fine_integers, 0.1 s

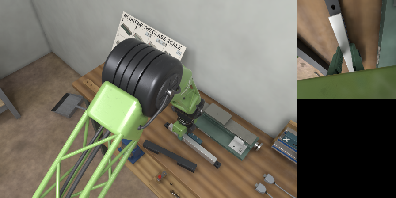R 913 -95 889, 0 0 -100, 97 -23 0, 23. Base. Camera 363 -242 1851, 54 32 -78, 51 -86 0
91250,-9492,88903,24634,19458,27,2255,0,0,0

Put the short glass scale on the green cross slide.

91250,-9487,89855,24635,19459,31,8,-1,-5,0
